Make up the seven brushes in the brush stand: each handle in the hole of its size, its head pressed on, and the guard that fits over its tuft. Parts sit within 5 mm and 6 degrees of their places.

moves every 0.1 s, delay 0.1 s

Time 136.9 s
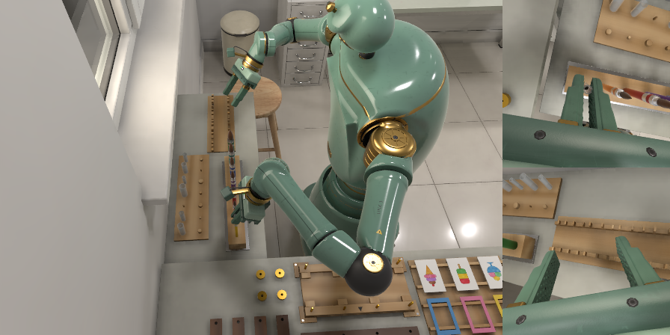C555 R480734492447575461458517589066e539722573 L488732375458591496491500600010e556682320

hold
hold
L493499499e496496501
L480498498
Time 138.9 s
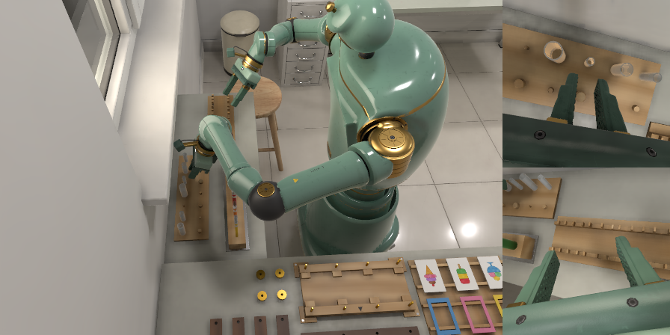C555 R480734492447575461458517589066e539722573 L451752426459591496491500600021e509692366

L499500500
hold
L500499500500500501500
hold
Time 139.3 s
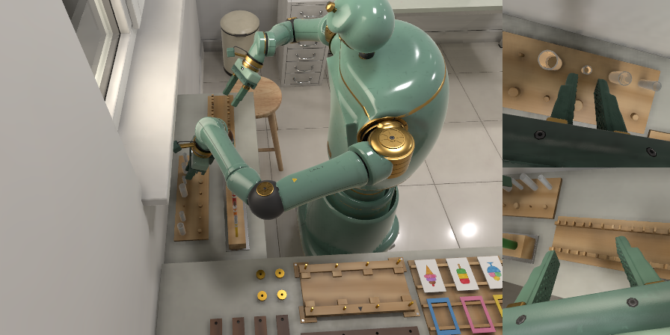C555 R480734492447575461458517589066e539722573 L449753427459591496491500600021e509692367

hold
L495509499
L490519498
L489522498
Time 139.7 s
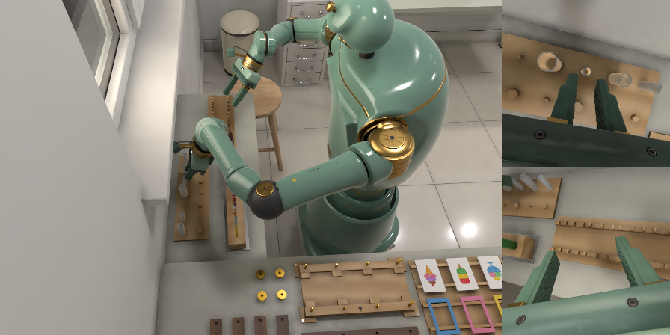C555 R480734492447575461458517589066e539722573 L447756426458591496491500600021e509695368

L491518499
L495510500
L499503500
hold
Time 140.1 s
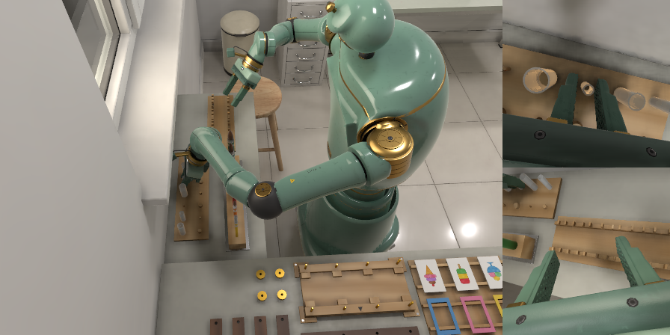C555 R480734492447575461458517589066e539722573 L444762426458591496491500600021e509698370

L501499500500500500479
hold
hold
hold
